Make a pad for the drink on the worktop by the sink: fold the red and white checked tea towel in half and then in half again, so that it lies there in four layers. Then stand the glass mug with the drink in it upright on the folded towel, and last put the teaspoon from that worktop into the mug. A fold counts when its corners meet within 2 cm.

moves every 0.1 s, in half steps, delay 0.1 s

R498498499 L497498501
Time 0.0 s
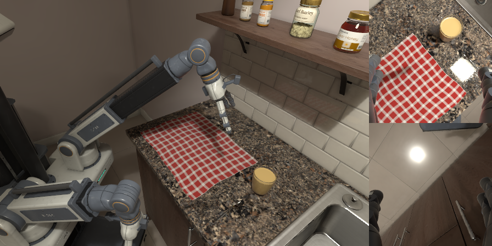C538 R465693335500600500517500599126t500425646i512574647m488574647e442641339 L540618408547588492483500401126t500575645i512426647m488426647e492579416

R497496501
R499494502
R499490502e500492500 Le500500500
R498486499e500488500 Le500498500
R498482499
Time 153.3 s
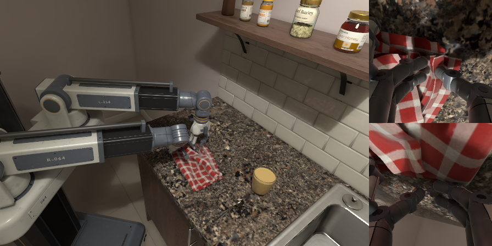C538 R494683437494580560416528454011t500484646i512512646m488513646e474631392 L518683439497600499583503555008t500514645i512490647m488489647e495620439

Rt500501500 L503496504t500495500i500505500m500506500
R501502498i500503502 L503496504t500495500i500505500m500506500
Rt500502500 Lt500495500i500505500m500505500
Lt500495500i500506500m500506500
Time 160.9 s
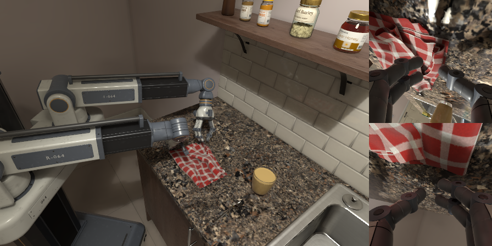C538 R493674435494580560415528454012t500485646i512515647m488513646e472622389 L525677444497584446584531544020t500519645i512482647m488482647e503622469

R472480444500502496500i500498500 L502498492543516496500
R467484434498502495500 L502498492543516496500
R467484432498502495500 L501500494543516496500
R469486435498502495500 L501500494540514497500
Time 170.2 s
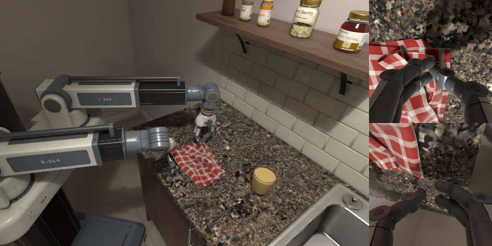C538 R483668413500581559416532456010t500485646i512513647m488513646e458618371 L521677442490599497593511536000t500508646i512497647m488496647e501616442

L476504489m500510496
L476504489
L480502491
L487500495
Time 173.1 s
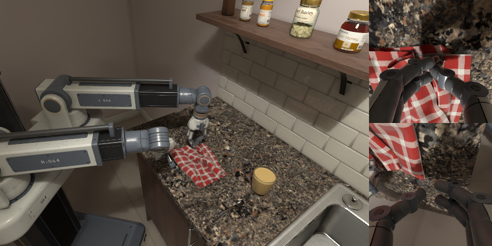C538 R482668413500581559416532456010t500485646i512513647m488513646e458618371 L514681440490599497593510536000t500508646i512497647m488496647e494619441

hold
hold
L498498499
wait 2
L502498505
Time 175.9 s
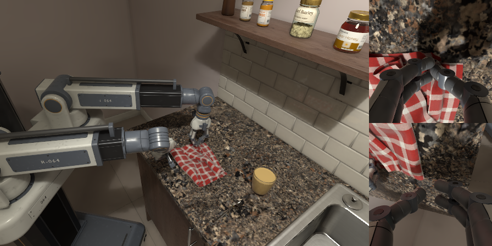C538 R482668413500581559416532456010t500485646i512513647m488513646e458618371 L518683445490599497593511536000t500508646i512497647m488496647e499621445

L507496504
hold
L498498499
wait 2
L502498501t500493496i500504497m500504497
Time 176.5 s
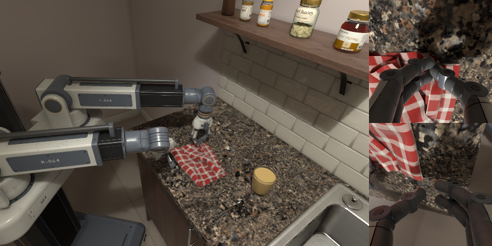C538 R482668413500581559416532456010t500485646i512513647m488513646e458618371 L519683445490599497593511536000t500508646i512497647m488496647e500621445

L504500502t500504499i500492499m500492499
L505500503t500512499i500484499m500485499
L505500503t500514500i500483500m500484500
L504498502
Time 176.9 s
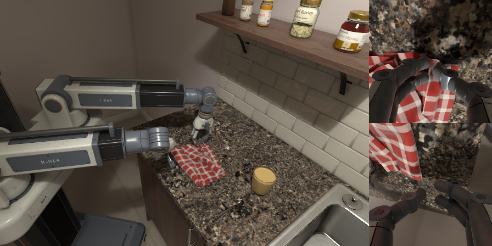C538 R483668413500581559416532456010t500485646i512513647m488513646e458618371 L520684446490599497593511536014t500517645i512486646m488485646e501621446

L504498502t500504500i500494500m500495500
L506498501
L506498501
L504498502
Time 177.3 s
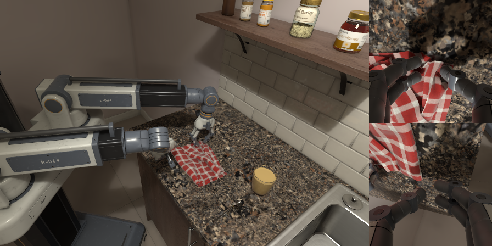C538 R483668413500581559416532456010t500485646i512513647m488513646e458618371 L522684446490599497593511536024t500521645i512480646m488480646e503621446

L504496502
hold
L500494500
L498484499
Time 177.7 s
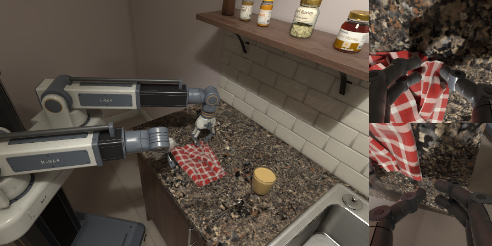C538 R483668413500581559416532456010t500485646i512513647m488513646e458618371 L522684447490599497593511536024t500521645i512480646m488480646e504621447

L498470499
L498462499
L497460501
L497466501
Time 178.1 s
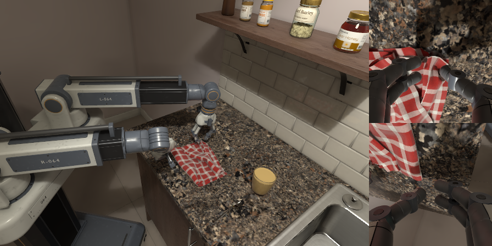C538 R483668413500581559416532456010t500485646i512513647m488513646e458618371 L522677447490599497593510536024t500521645i512480646m488480646e503615447

L498476499
L498486499
hold
hold
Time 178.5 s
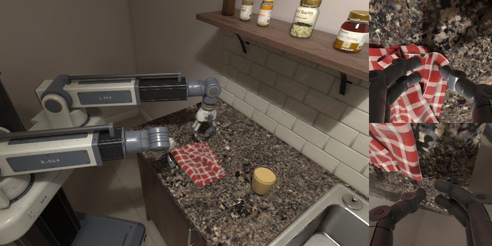C538 R482668413500581559416532456010t500485646i512513647m488513646e458618371 L522674447490599497593511536024t500521645i512480646m488480646e503613447

R517496493495498497500t500496500i500504500m500504500 L501498498497498505500
R541494488487496495500t500488500i500513500m500512500 L501500498494494511500
R563494484479496493500t500484500i500517500m500516500 L505504498490490518500
R577494480475494491500 L505506498490488522500
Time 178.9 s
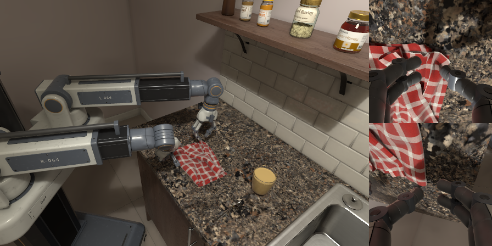C538 R491668410502586551418531451029t500476646i512522647m488522647e465615373 L523674446483598492590519539024t500521645i512480646m488480646e508614449

R584494480473494490500m500508500 L505506498489488524500
R587494479472494489500 L505508498490488522500
R587498482470492488500 L503512499491492516500
R588500484469492490500 L500514500493498512500
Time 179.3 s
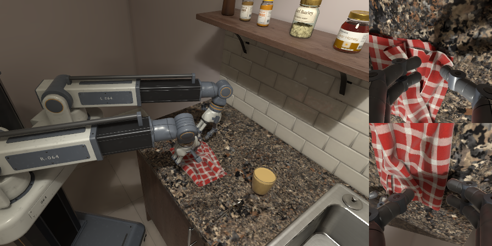C538 R510668406506594533423526441044t500469646i512530647m488530647e482611379 L524677446469594483582535544024t500521645i512480646m488480646e518618453

R585502487469492490500 L500514500495500509500
R576502489472492489500 L500516500496500507500
R561502492479494493500 L498516499497500505500
R548500496486496497500 L498514499
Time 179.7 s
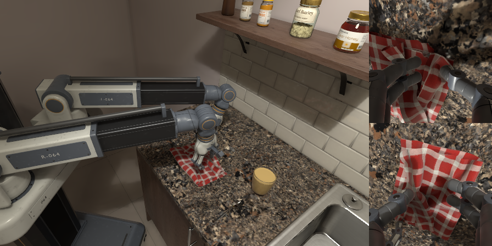C538 R527669403510598514428517432044t500469646i512530647m488530647e497609387 L524681446463591480580542543024t500521645i512480646m488480646e522623454

R538500498489496496500 L498514499
R528500499490498497500 L498512499
R514500499495498497500 L497506501
Lt500501501
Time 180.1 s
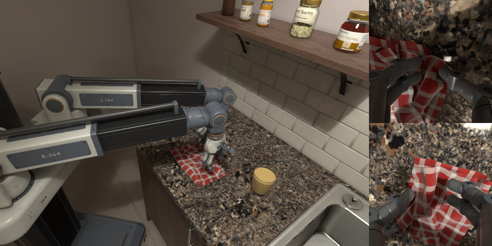C538 R534670403511599508430513430044t500469646i512530647m488530647e503609391 L524683446463591480580542543022t500519644i512480646m488480646e522625455

hold
R498496499 Lt500503501
Lt500504501
hold
L494500499t500504502
L488502498t500505502
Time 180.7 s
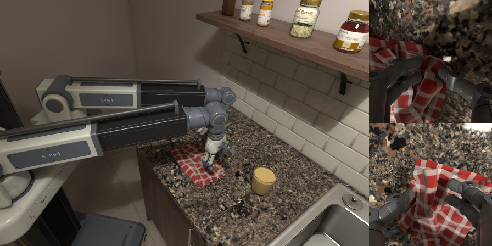C538 R534670403512599508430514429044t500469646i512530647m488530647e503610391 L524683446463591480580542543022t500519644i512480646m488480646e522625455

L481502497
L480502496t500505502
L480504496t500506502
L477504496
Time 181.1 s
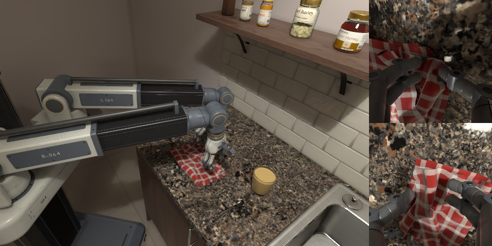C538 R534670403512599508430514429044t500469646i512530647m488530647e503610391 L521683446464591480580541543022t500520645i512480646m488480646e518625454

L477502496
L477502496t500506502
L481504497
Lt500506502
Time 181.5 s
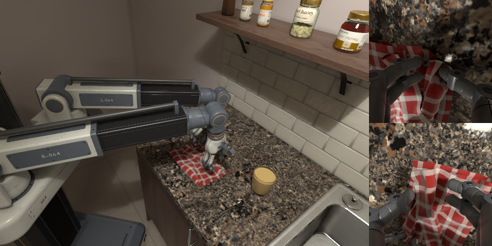C538 R534670403512599508430514429044t500469646i512530647m488530647e503610391 L518683445464591480580541543023t500520645i512480646m488480646e514625454

L494504499
hold
hold
L496490500
L496478500500500500500t500507502
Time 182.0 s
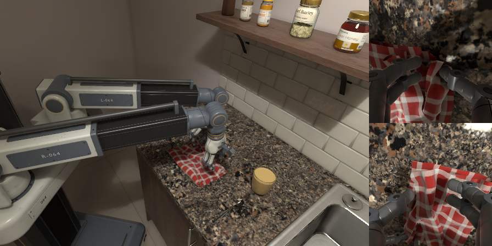C538 R534670403512599508430514429044t500469646i512530647m488530647e503610391 L517683445464591480580541543025t500523646i512480646m488480646e514624454

L496474500498500487500
L495476502496500475500t500498499
L494480503495500463500t500495498
L494484503493500458500
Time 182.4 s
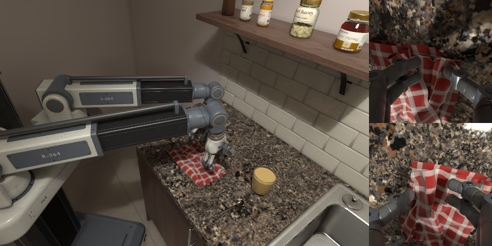C538 R534670403512599508430514429044t500469646i512530647m488530647e503609391 L517678445479595478586528542027t500524646i512480646m488480646e505619455

L495486502492500459500
L496488503496500466500
L497492501498500478500t500499500
L497494501
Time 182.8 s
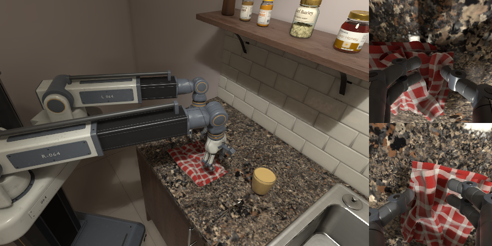C538 R534670403512599508430514430044t500469646i512530647m488530647e503609390 L517677446502597475591508541025t500522645i512480646m488480646e491616456

hold
hold
R485498510500504500500t500505500i500495500m500496500 L498502499t500502500i500498500m500498500
R471498523503506499500t500513500i500487500m500488500 L498506499502502501500
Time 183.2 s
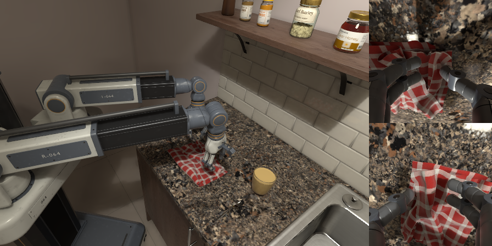C538 R533670404512599508430514430043t500470646i512530647m488529647e502610391 L517677446503597474591508541024t500521645i512480646m488480646e490617457

R462500532505508498500m500488500 L499508502503506499500
R458500536507510499500t500512500i500487500m500488500 L500510500503506499500
R457500538507510499500t500505498i500496498m500497499 L500510500503506499500
R456502540507510499500t500515494i500488496m500489496 L500510500503506499500
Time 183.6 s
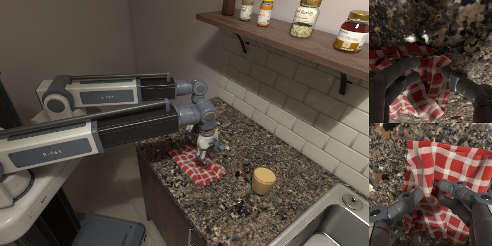C538 R525670411513598511425517436016t500484646i512516647m488517647e493610396 L517679446502597476592507537028t500523645i512478646m488479646e491619456

R455506537507510499500t500503499i500497499m500498499 L500512500503504499500
R456508535506510501500t500513495i500490497m500490497 L498516499
R457510533506510501500t500495503i500502502m500502502 L498516499
R459512530505508503500t500504499i500497499m500497499 L498516499
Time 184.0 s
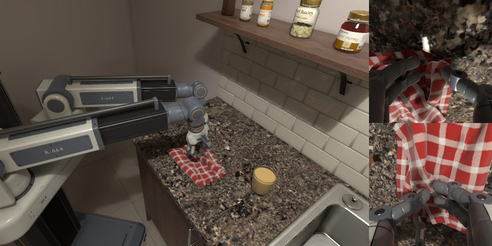C538 R516672419514598515420520443000t500493642i512509644m488510644e484612400 L517683446502597477593507536028t500523645i512478646m488478646e492621456

R463512526505508503500t500492503i500504502m500503502 L498514499501500498500
R470508522504506502500t500495502 L498510499
R482504513502504501500m500502502 L496506500
R494500503i500502501 Lt500500501
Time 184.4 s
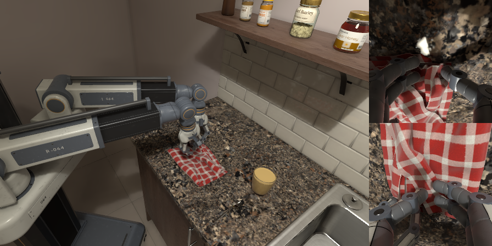C538 R509675424513598516418520447009t500487645i512512646m488513646e479615403 L517685446503597478593506536027t500523645i512478646m488478646e491623456

L498506499t500498500i500502500m500502500
Lt500492498i500506499m500506499
Lt500488496i500510497m500510497
Lt500490497i500508498m500508498
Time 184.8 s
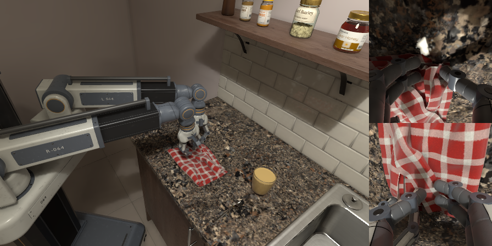C538 R509675424513598517417520447010t500486645i512513646m488513647e479615403 L517685446503597478593506536017t500517643i512482645m488483645e491623456

Lt500497500i500504500m500504500
Lt500502502m500500501
Li500499502m500498501
Lt500503502
R500498500 Lt500503502
Lt500504502i500498502m500499501
R500500500503494495500t500491500i500509500m500509500 Lm500499501
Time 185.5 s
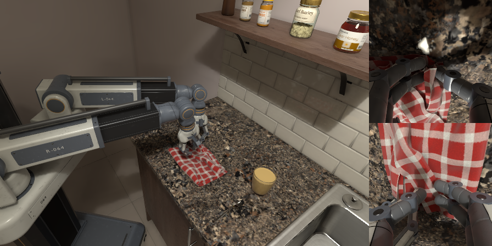C538 R509675424513598517417520447010t500486645i512513646m488513647e479615403 L517685446502597478593506536011t500513643i512486645m488485645e491623456

R501504503506486485500t500488500i500512500m500512500
R498506504507482479500i500511500
R498508504507480474500
R498512504504484480500
